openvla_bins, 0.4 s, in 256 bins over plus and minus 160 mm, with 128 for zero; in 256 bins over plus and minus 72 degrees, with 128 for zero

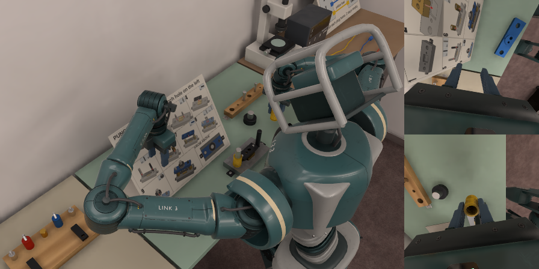R 271 -82 1398, -1 70 71, 74 48 -46, 30. L -128 67 1106, -1 70 71, 74 49 -46, 44. Base. Camera 1066, 1 -70 -71

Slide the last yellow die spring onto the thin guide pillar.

93 137 82 128 128 128 0 128 128 128 128 128 128 102 128 128 128
